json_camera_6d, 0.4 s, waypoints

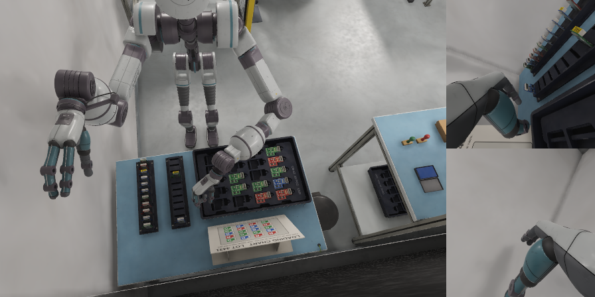R -356 75 699, 3 98 22, 4 21 -98, 119, tips 21 -14 152, 30 130 154, 6 130 154. L -95 272 1453, 8 83 55, 89 -31 34, 26, tips 21 -26 153, 22 -90 155, 9 -54 93. Base. Camera 1582, 2 -40 -92
{"right": {"position": [-0.356, 0.075, 0.699], "rotation": [0.999, -0.038, 0.028, 0.035, 0.215, -0.976], "gripper": 0.119, "thumb": [0.021, -0.014, 0.152], "index": [0.030, 0.130, 0.154], "middle": [0.006, 0.130, 0.154]}, "left": {"position": [-0.095, 0.272, 1.453], "rotation": [-0.451, -0.465, 0.762, 0.889, -0.307, 0.339], "gripper": 0.026, "thumb": [0.021, -0.026, 0.153], "index": [0.022, -0.090, 0.155], "middle": [0.009, -0.054, 0.093]}, "base": [0.000, 0.000, 0.000]}

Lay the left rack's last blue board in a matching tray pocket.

{"right": {"position": [-0.356, 0.075, 0.699], "rotation": [0.999, -0.038, 0.028, 0.035, 0.215, -0.976], "gripper": 0.119, "thumb": [0.021, -0.014, 0.152], "index": [0.030, 0.130, 0.154], "middle": [0.006, 0.130, 0.155]}, "left": {"position": [-0.199, 0.313, 1.445], "rotation": [-0.150, -0.358, 0.922, 0.983, -0.154, 0.100], "gripper": 0.026, "thumb": [0.021, -0.026, 0.153], "index": [0.022, -0.090, 0.155], "middle": [0.009, -0.054, 0.092]}, "base": [0.000, 0.000, 0.000]}
